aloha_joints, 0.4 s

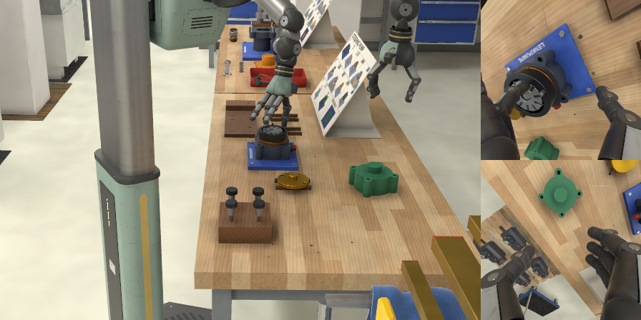R joints 109 42 -123 94 -71 14 16, 552 -292 257, -4 0 -100, -56 83 3, 75, tips 0 -47 145, 23 45 146, 0 45 147, -23 45 147. L joints 82 18 -116 98 -59 4 14, 393 36 92, -25 -12 -96, 87 41 -28, 97, tips 0 61 145, 23 -103 129, 0 -53 148, -23 -102 129. Torso joints 921. Base. Camera -657 -1524 806, 47 78 -41, 86 -51 1
[1.434, 0.317, -2.022, 1.706, -1.022, 0.075, 0.244, 0.77, 0.000, 0.061, 0.145, 0.023, -0.103, 0.129, 0.000, -0.053, 0.148, -0.023, -0.102, 0.129, 1.898, 0.736, -2.138, 1.644, -1.234, 0.248, 0.282, 0.59, 0.000, -0.047, 0.145, 0.023, 0.045, 0.146, 0.000, 0.045, 0.147, -0.023, 0.045, 0.147, 0.921, 0.000, 0.000, 0.000]

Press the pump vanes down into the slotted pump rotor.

[1.431, 0.311, -2.022, 1.723, -1.023, 0.058, 0.261, 1.00, 0.000, 0.075, 0.145, 0.023, -0.103, 0.129, 0.000, -0.092, 0.138, -0.023, -0.102, 0.129, 1.902, 0.744, -2.138, 1.655, -1.235, 0.244, 0.285, 0.59, 0.000, -0.047, 0.145, 0.023, 0.046, 0.146, 0.000, 0.046, 0.147, -0.023, 0.046, 0.147, 0.921, 0.000, 0.000, 0.000]
